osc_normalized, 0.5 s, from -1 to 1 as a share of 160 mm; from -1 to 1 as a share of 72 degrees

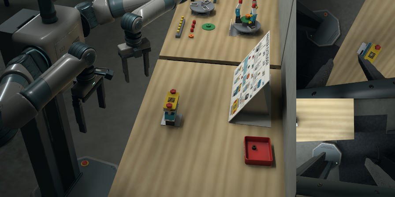R 396 -301 363, 0 0 -100, 0 -100 0, 128. L 385 83 274, 1 1 -100, 67 74 1, 80. Base. Camera 1057 -1228 1333, -34 70 -63, 92 40 -5

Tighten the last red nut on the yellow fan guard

[0.000, 0.000, 0.000, 0.000, 0.000, 0.000, -1.00, -0.016, -0.017, 0.010, 0.000, 0.000, 0.000, -0.24, 0.000, 0.000, 0.000]
